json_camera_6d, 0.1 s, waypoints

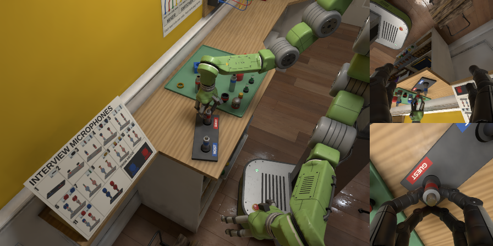R 93 -50 1198, 0 65 76, -77 49 -42, 18, tips 19 -17 146, 18 18 146, -18 4 146, -18 -6 146. L 190 275 773, -18 21 96, -94 26 -23, 126, tips 18 74 147, 18 -74 147, -18 -74 147, -18 74 147. Base. Camera 946, 0 -65 -76
{"right": {"position": [0.093, -0.050, 1.198], "rotation": [0.643, 0.582, -0.498, -0.766, 0.489, -0.417], "gripper": 0.018, "thumb": [0.019, -0.017, 0.146], "index": [0.018, 0.018, 0.146], "middle": [-0.018, 0.004, 0.146], "ring": [-0.018, -0.006, 0.146]}, "left": {"position": [0.190, 0.275, 0.773], "rotation": [0.298, 0.943, -0.148, -0.938, 0.260, -0.231], "gripper": 0.126, "thumb": [0.018, 0.074, 0.147], "index": [0.018, -0.074, 0.147], "middle": [-0.018, -0.074, 0.147], "ring": [-0.018, 0.074, 0.147]}, "base": [0.000, 0.000, 0.000]}

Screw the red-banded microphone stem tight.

{"right": {"position": [0.095, -0.049, 1.199], "rotation": [0.561, 0.632, -0.535, -0.828, 0.423, -0.368], "gripper": 0.004, "thumb": [0.019, 0.002, 0.138], "index": [0.017, -0.006, 0.135], "middle": [-0.018, -0.020, 0.131], "ring": [-0.018, 0.018, 0.132]}, "left": {"position": [0.190, 0.275, 0.774], "rotation": [0.285, 0.947, -0.150, -0.942, 0.247, -0.228], "gripper": 0.126, "thumb": [0.018, 0.074, 0.147], "index": [0.018, -0.074, 0.147], "middle": [-0.018, -0.074, 0.147], "ring": [-0.018, 0.074, 0.147]}, "base": [0.001, 0.000, 0.000]}
